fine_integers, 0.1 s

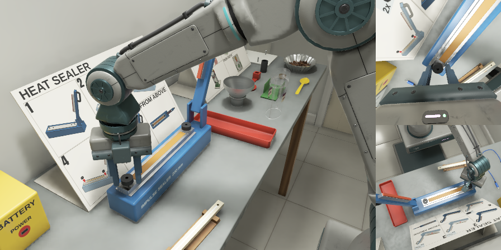R 558 105 96, 0 0 -100, -76 -65 0, 35. Camera 204 443 544, 43 -71 -55, -85 -52 0
55840,10542,9603,-28509,13130,26,3483

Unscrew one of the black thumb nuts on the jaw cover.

55901,10454,9592,-24136,20063,13,3483
